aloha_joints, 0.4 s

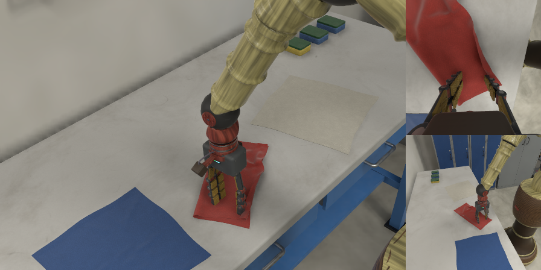R joints -8 22 37 92 0 30 93, 560 73 23, -2 -1 -100, -100 -9 2, 58. Torso joints 324. Camera -4 592 868, 60 -49 -63, -68 -73 -8
[-0.137, 0.384, 0.645, 1.599, -0.004, 0.532, 1.620, 0.44, 0.324]

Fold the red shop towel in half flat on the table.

[-0.137, 0.374, 0.654, 1.616, -0.001, 0.523, 1.617, 0.59, 0.324]
